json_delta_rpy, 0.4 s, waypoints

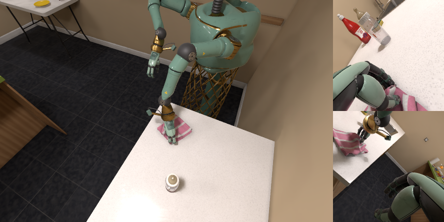R 383 30 133, 0 0 -100, 77 64 0, 36, tips 13 15 104, 18 64 105, 3 64 105. L 421 374 16, 2 -1 -100, 4 -100 1, 22, tips 13 -21 104, 18 -54 105, 3 -58 105. Camera 539 676 714, -19 -54 -82, -94 33 0

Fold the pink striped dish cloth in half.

{"right": {"position": {"x": -0.1, "y": 0.0, "z": 0.1}, "rotation": {"roll": 0.1, "pitch": 0.0, "yaw": 0.0}, "grip": 0.46, "thumb": {"thumb_x": -0.6, "thumb_y": -0.9, "thumb_z": 0.2}, "index": {"index_x": 0.0, "index_y": 0.1, "index_z": 0.0}, "middle": {"middle_x": 0.0, "middle_y": 0.2, "middle_z": -0.1}}, "left": {"position": {"x": -2.6, "y": -5.7, "z": 37.2}, "rotation": {"roll": 0.1, "pitch": 0.0, "yaw": 0.0}, "grip": 0.45, "thumb": {"thumb_x": 0.0, "thumb_y": 8.8, "thumb_z": 0.0}, "index": {"index_x": 0.0, "index_y": -12.1, "index_z": -0.1}, "middle": {"middle_x": 0.0, "middle_y": -8.3, "middle_z": 0.0}}}
